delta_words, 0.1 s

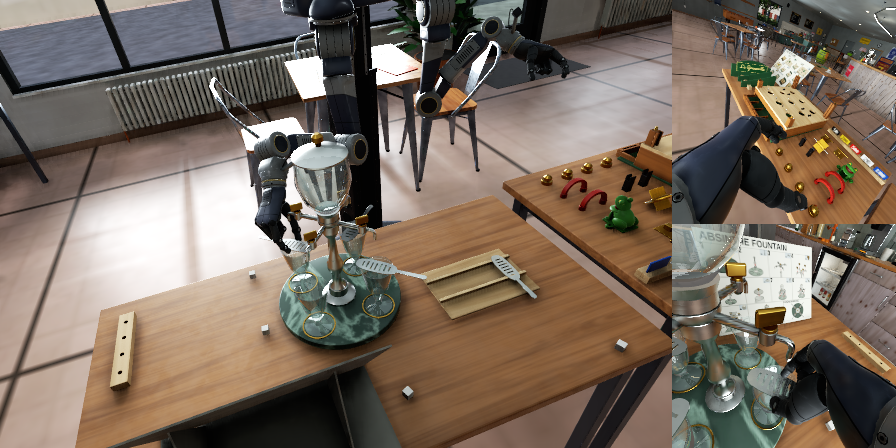R -169 613 744, 35 91 -20, -47 -1 -88, 19, tips 15 24 124, 14 70 126, 6 45 62, -10 42 56, -22 42 51. L 604 451 1252, 7 58 -81, -100 1 -8, 85, tips 15 4 124, 24 -96 126, 7 -96 125, -10 -40 66, -21 -39 59. Base. Camera 765, -6 61 79, 99 10 0

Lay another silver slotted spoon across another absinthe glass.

R right 0 open 1t500499500i500503500m500499501r500500500l500500500 L right 0 tipaway 0 close 1t500499500i500500500m500500500r500500500l500500499 B500500500
